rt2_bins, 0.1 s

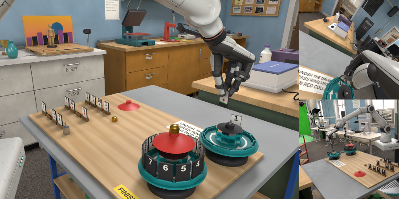R 818 142 222, 6 1 -100, 98 19 6, 0, tips 21 56 176, 33 76 178, 9 77 178, -14 60 80, -31 59 72. Base. Camera 335 -515 465, 29 89 -34, 95 -31 2

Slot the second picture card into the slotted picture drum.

0 143 118 127 128 128 125 254 128 128 128 128 128 128 128 128 128 128 128 128 128 128 128 128 128 128
